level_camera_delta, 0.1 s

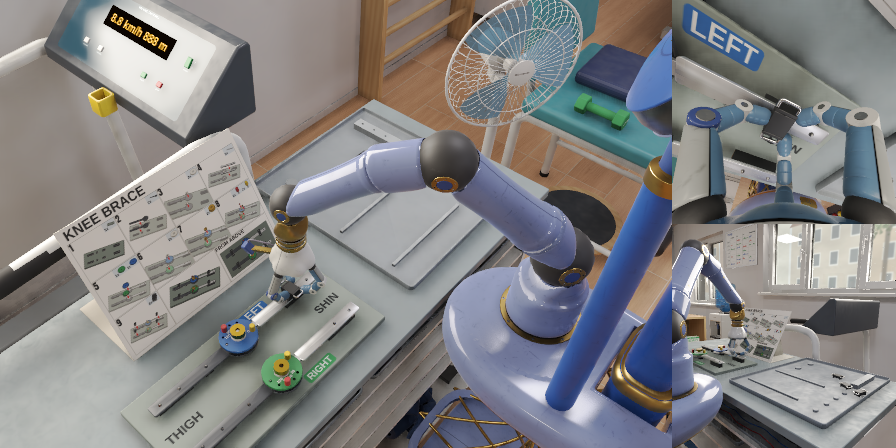R -78 1095 862, 0 100 -1, 66 1 76, 29, tips 0 -24 132, 18 11 131, -18 11 132. Base. Camera 1138, 1 72 69, 100 -1 0

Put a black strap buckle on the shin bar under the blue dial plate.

R500502500500500500485t500506498i500496499m501495499 B500500500
